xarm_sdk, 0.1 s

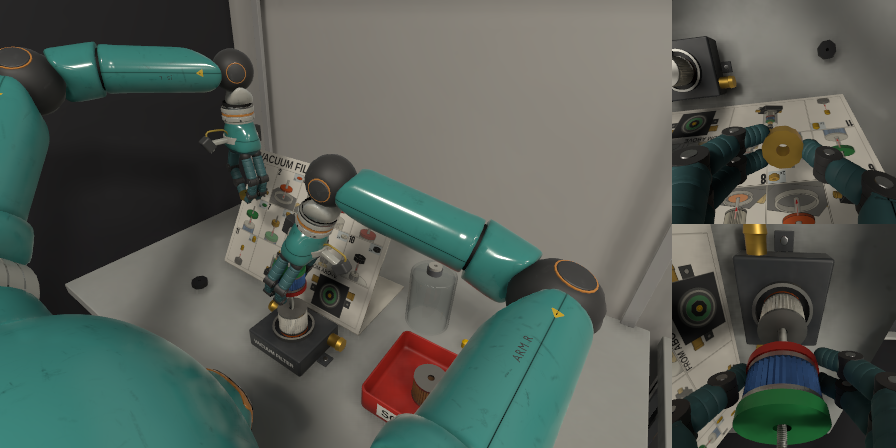R 411 63 148, 3 38 -92, -100 5 -1, 50, tips 0 -36 145, 12 32 146, -12 31 146. L 521 245 239, -1 0 -100, 29 96 0, 23, tips 0 21 145, 12 -20 146, -12 -19 146. Base. Camera 0 -261 563, 76 43 -50, 49 -87 0
right.set_servo_cartesian([410.6, 62.9, 147.7, -179.2, 22.4, -92.6])
right.set_gripper_position(338)
right.move_thumb(0.0, -35.7, 145.4)
right.move_index(11.5, 32.2, 146.4)
right.move_middle(-11.5, 31.0, 146.4)
left.set_servo_cartesian([521.0, 244.8, 239.0, -179.9, -0.5, 162.9])
left.set_gripper_position(157)
left.move_thumb(0.0, 21.0, 144.7)
left.move_index(11.5, -19.6, 146.4)
left.move_middle(-11.5, -19.1, 146.1)
base.move(0.0, 0.0, 0.0)

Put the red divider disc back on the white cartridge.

right.set_servo_cartesian([410.6, 62.9, 134.7, -179.2, 22.4, -92.6])
right.set_gripper_position(237)
right.move_thumb(0.0, -26.0, 143.6)
right.move_index(11.5, 25.3, 145.0)
right.move_middle(-11.5, 23.7, 145.0)
left.set_servo_cartesian([521.0, 244.7, 239.2, -179.9, -0.5, 162.9])
left.set_gripper_position(56)
left.move_thumb(0.0, 5.6, 139.2)
left.move_index(11.5, -5.7, 141.5)
left.move_middle(-11.5, -7.6, 142.4)
base.move(0.0, -0.1, 0.0)
